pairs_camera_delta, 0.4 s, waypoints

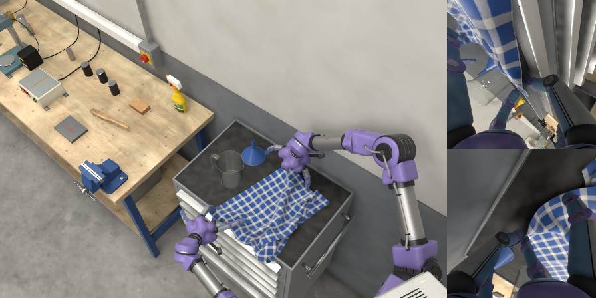R 291 79 1871, -5 38 92, -72 63 -30, 0, tips 0 -8 181, 115 0 177, -1 9 183, -115 0 177. L -43 282 1820, 37 -42 83, 12 91 40, 21, tips 0 20 179, 146 0 158, 0 -21 178, -145 0 157. Camera 1640, -7 -59 -81

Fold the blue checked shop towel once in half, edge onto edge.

R: position x=+0 y=+0 z=+0 thumb thumb_x=+0 thumb_y=+17 thumb_z=-10 index index_x=+1 index_y=+0 index_z=-1 middle middle_x=+0 middle_y=-27 middle_z=-15 ring ring_x=+0 ring_y=+0 ring_z=+0 | L: position x=-4 y=-16 z=-18 rotation rx=+0.0 ry=+0.0 rz=+0.0 grip=-1 thumb thumb_x=+0 thumb_y=+0 thumb_z=+0 index index_x=-1 index_y=+0 index_z=+0 middle middle_x=+0 middle_y=+1 middle_z=+1 ring ring_x=+0 ring_y=+0 ring_z=+0
